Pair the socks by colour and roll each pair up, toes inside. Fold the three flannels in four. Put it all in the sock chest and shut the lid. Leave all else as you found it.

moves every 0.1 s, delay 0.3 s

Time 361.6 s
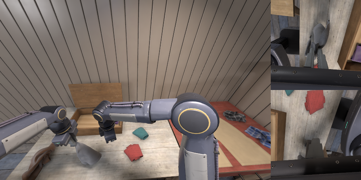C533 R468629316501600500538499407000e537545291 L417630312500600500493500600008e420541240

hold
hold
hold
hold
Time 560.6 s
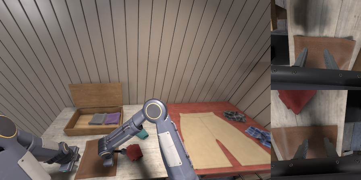C533 R462677312499599510508510401041e522570317 L407678308499599513492487599041e418546274

R499500520496500500500 L501499520495500500500
R500499514497500500500 L501499515497500499500
R501499508 L501499508498500500500
R501500503
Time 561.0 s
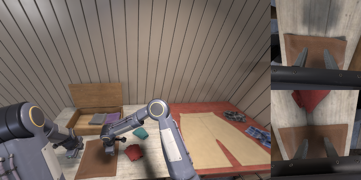C533 R462677324500600501508501400041e528576323 L407677319499600503492497600041e425548284

hold
hold
hold
hold
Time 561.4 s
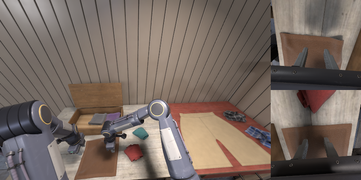C533 R461677327500600499508499400041e529579325 L407677322499600500492500600041e427550288

R501505499 L501506499
R501512499 L501513499
R501521498 L500521499500500499500
R501526498 L500526500
R502526498 L500527499
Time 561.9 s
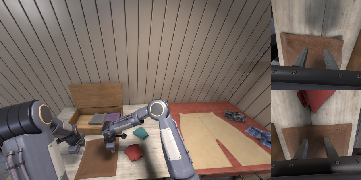C533 R461678327500600500508500400041e528579325 L407678322499600500492500600041e426551289

R501523499501500501500 L501524499500501500500
R501519499e496513505 L501519499
R501516499 L502515499
R501512499 L501511499
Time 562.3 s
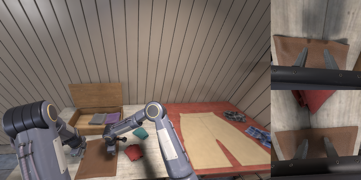C533 R462688326500600499508499400041e525584326 L407688322500600500492500600041e422557296

R501509500 L501508500
R501505499 L500505499
R501503499 L501503499
hold
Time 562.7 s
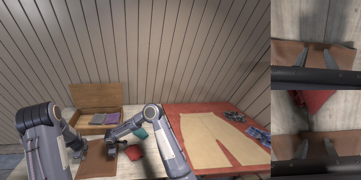C533 R462695326500600500508500400041e524588328 L407696322500600500493500600041e420562301

hold
hold
R501500499
L501500499
R501501499
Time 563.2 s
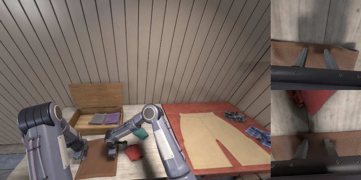C533 R462697326500600500508500400041e523589328 L407697322500600500493500600041e419564302

L501501499
R501501499
hold
hold
R501501499
hold
hold
R501501499500500500494 L501500499500500500494
L501501499
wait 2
L501500499
hold
R501501499500500500492 L501501499500500500492
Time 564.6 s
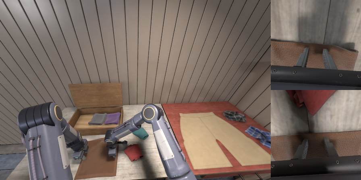C533 R462697327500600500508500400041e523589328 L407698322500600500493500600035e419564302

hold
hold
hold
R501501499500500500493 L501501499500500500493
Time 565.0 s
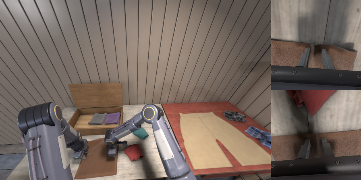C533 R462697326500600500508500400027e523589328 L407697322500600500493500600028e419564302

hold
hold
hold
R501502499500500500493 L501500499500500500492
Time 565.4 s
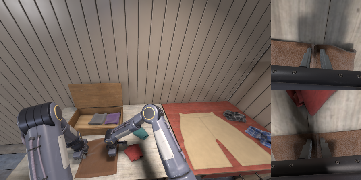C533 R461697326500600500508500400021e523589328 L407698322500600500493500600021e419564302

L501501499
R501501500 L501501499
hold
R501501499500500500493 L501501499500500500493
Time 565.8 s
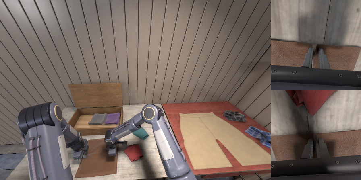C533 R461697326500600500508500400014e523590328 L407698322500600500493500600014e419564302

R501501499500500500493 L501501499500500500493
hold
hold
hold
hold
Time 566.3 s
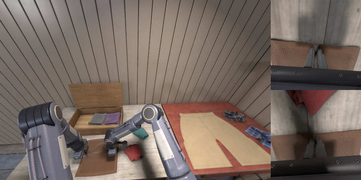C533 R461697326500600500508500400006e523590328 L407697322500600500493500600006e419564302

hold
hold
L501500499
R501502500
L501501499
R501501500
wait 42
R501498500 L501499499
R501494500 L501495499
R502488499 L500489499
R502483499 L500483499501500500500
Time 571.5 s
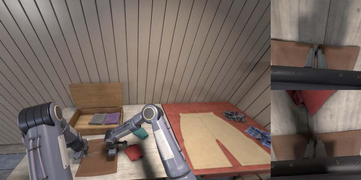C533 R461697326500600500508500400006e523590328 L407697322500600500493500600006e419564302

R501479500501501500500 L501479499
R501478501 L501477501
R500475502500500500500 L501474503
R501473504 L500472504
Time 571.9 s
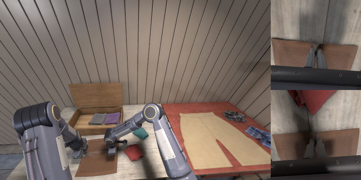C533 R462693326500600500508500400006e524587327 L407694322500600500493500600006e420561299

R500471507 L500471506
R500471508 L500471508
R501474509 L500474509
R501476510e508495499 L500476510
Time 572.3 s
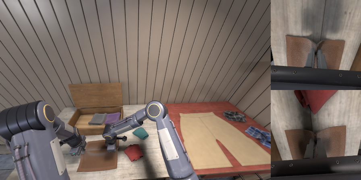C533 R462683328500600500507500400006e527581326 L406683323500600501493499600006e423554292

R500478513e507498501 L500478513e508495496
R500479515 L500479515
R499480519 L500480519
R499483519 L500483519
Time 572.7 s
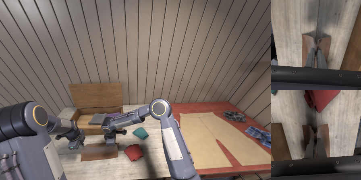C533 R461672332500600500507500400006e531577324 L406672328500600501493499600006e425549286

R499488519 L500487520
R500492519 L500492519
R500496518 L499496518
R500499516 L499499516
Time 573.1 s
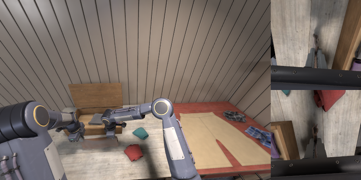C533 R461664339500600500507500400006e532576324 L405664335500600501493499600006e428548286

R500501513 L500500513
R500502511 L500501510
R501501508 L500501508
R501501505 L500501505
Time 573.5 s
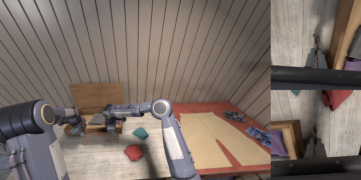C533 R460662347500600500507500400006e532578325 L405662343500600500493500600006e428550290

L501500502
hold
hold
hold
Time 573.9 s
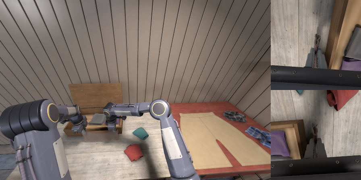C533 R460663351500600500507500400006e531580326 L405663347500600500493500600006e428552292

hold
hold
hold
hold
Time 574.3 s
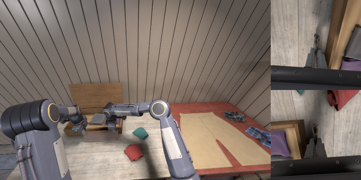C533 R460663351500600500507500400006e531580326 L405663347500600501493499600006e428552293

hold
hold
hold
hold
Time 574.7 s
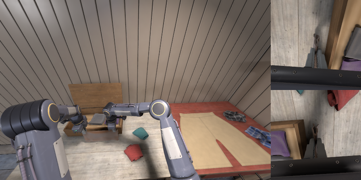C533 R460663351500600500507500400006e531580326 L405663347500600501493499600006e428552293

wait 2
R501502499 L501502499
R500506499 L501505498
R500511497 L501510497
R500513495 L501512495
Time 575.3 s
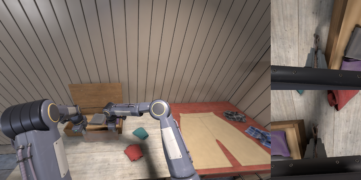C533 R460663351500600500507500400006e531580326 L405663347500600501493499600006e428552293

R501513493501500500500 L502512493501499501500
R502510490503500501500 L502510490502499501500
R502508485504500501500e502497499 L502508485504500501500
R502507482505500500500 L502507482505500500500
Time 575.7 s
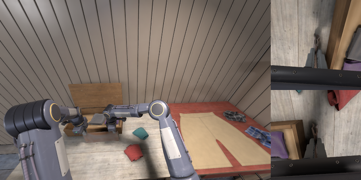C533 R460667350500600500507500400006e530582327 L405667346500600500493500600006e428554294

R502508479505500500500 L502508480505500500500
R502509479504500501500 L503509479504500500500
R503511480504500501500 L503510479504500501500
R503512480505500500500 L502511480505500501500
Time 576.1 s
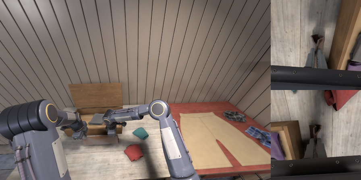C533 R460671345500600505507505400006e530580326 L405671341499600505492495600006e426552292

R502513479505500500500 L502513479505500501500
R502513480505500501500 L502513480505500500500
R503514480505500501500 L503513481505501500500
R503514480505500500500 L502514480505500500500
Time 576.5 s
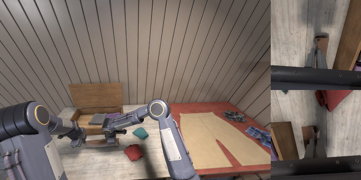C533 R461676337499599512507512401006e528577323 L406676333499599512492488599006e423551288

R502514481505500500500 L502514480505500501500
R502514481505500500500e485501494 L502514481505500501500
R502514481505500501500e484502493 L502514482505500500500
R502514482505500501500 L502514482505500500500
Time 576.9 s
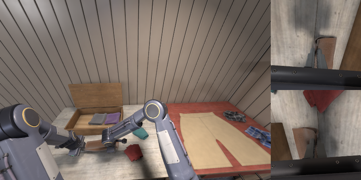C533 R461682329498598520507520402006e522574320 L406682324499598519492481598005e417552285

R502513483505500500500 L502513482505500500500
R502511484504500500500 L502511483505500501500
R502510484504500500500 L502510484505500501500
R502508485505500501500 L502508486505500500500e477513491
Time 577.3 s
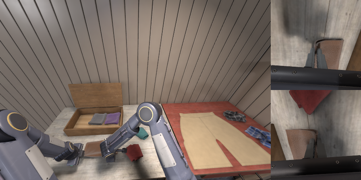C533 R462688321498596527507527404006e515574316 L407688317498596526493474596006e408556283

R502507487505500501500 L502506487504500500500e479512490
R502505490504500500500 L502505489504500500500
R502503492503500500500 L502503492
R501502495 L501501495502500500500
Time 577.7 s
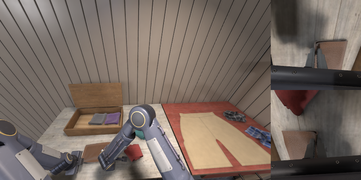C533 R462693315498594533507533406006e507575312 L407693311497594533493467594005e399561280

hold
hold
R501499499
hold
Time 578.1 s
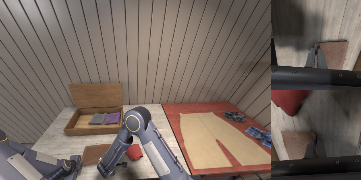C533 R463695312497593537506537407006e503575309 L408695307497593537493463593005e394564277

R501499499500500500520 L501499499500500501520
R501498499 L501498499
R501496499500500500521 L501497499500500500522
R501494498 L501494498499500500500
R501492497498500500505 L501491497498500500508
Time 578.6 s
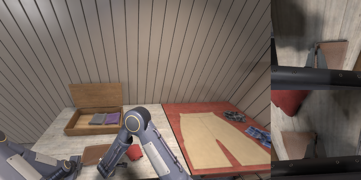C533 R463695312497593537507537407006e503575309 L408695307497593537493463592005e393564277

R501488497496499500500 L501487497497500500500
R502484497495500500500 L501484496496500500503
R503482497495501500500 L501484497496497499500
R504481498494503500505 L502484498495494498500
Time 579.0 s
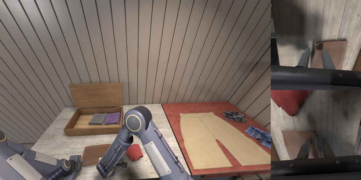C533 R463693311497593536507536407030e505574309 L408693307497593536493464593030e396562276

R507481502494506501500 L503485501495489497500
R511480505495508501500 L505486504495486497504
R516479507495508501500 L507487507495484497500
R520478509495508501504 L509486509495484496500
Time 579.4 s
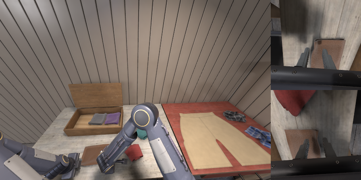C533 R464686310498596529505529404035e512570311 L408687306497595530488470595033e404554274

R523479511495508501500 L511487510495484496500
R525479511495508502500 L512488511495484496504
R526481510495509502500 L513490511495484497500
R526483510495509501503 L512491510495484497500
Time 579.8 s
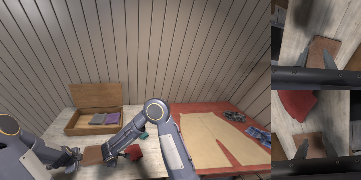C533 R469677313499598521494521402039e524565313 L410681308497598522466478592037e417548277

R525485508495508501500e533495500 L511493508496484497500e531500513
R526487507496509501500e532495498 L511495507496484497500
R525489506497509500500 L511497507497484498500
R525489506498510500500 L510498506498483499503
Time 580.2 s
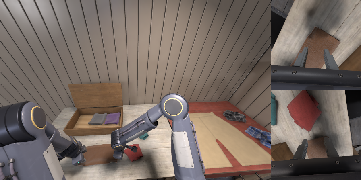C533 R479669318499599514481514403042e539560313 L415677313497599514444487582041e432545282

R526489505498510500500 L510498506499483499500
R527490505498510501500 L511497506499483499500
R528490505498510501500 L511497506499483499500
R529490505498510500500 L511498506498483499500
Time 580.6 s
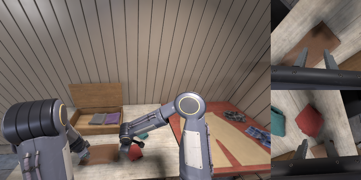C533 R490664321500600509468509406042e551557310 L419675316498600509425493566041e443546287

R529491505498510500500 L511498505498483499500
R529492505498510500500 L511498505499483499500
R530493505499510500500 L512498505499482499500
R531493504499510500500 L512499505499483498500
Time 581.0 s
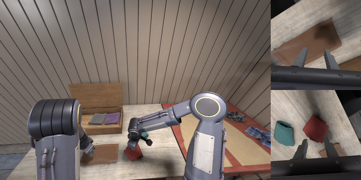C533 R502660324500600506454506411042e562554305 L423675319497600506411495546044e452547290

R532494504498510500500 L512499504498483498500e522508505
R533495503498510500500 L512499504498483499500e523508505
R530497502498509500500 L511499503499485499500e520507504
R526498502499508500500 L509499502499487499503e515505503
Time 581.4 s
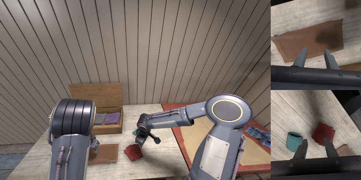C533 R514657326500600504442503419042e570551298 L428674322498600503402497522044e460549291

R519499501499506500500 L507500501499490499500
R514499501499504500500 L505500501500493500500
R507499500 L502500500500497500500
hold
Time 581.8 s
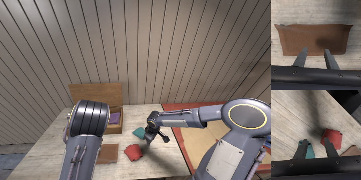C533 R527656328500600501431501427042e576549291 L433674323499600501400499499044e469552293

hold
hold
L500499499
hold
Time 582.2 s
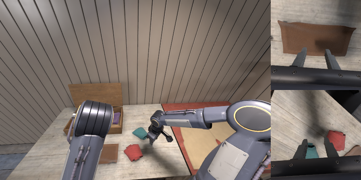C533 R531656328500600500429500430042e578549289 L434674324499600500400499493047e471553293

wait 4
R499499499 L498500499
hold
hold
R499500499
hold
